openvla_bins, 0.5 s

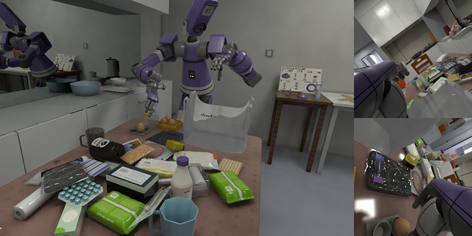R -161 -30 1216, -41 90 14, 37 30 -88, 35, tips 15 12 124, 15 81 125, 6 44 74, -10 40 65. L 199 -219 1112, -23 97 -11, 38 19 90, 96, tips 15 26 115, 21 -120 115, 4 -120 116, -13 -121 113. Base. Camera 465, 4 -95 -31

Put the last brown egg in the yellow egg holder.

106 134 110 127 126 127 93 128 128 128 128 128 128 128 128 128 128 128 128 128 128 128 128 128 128 255 128 128 128 128 128 128 128 128 128 128 128 128 128 128 128
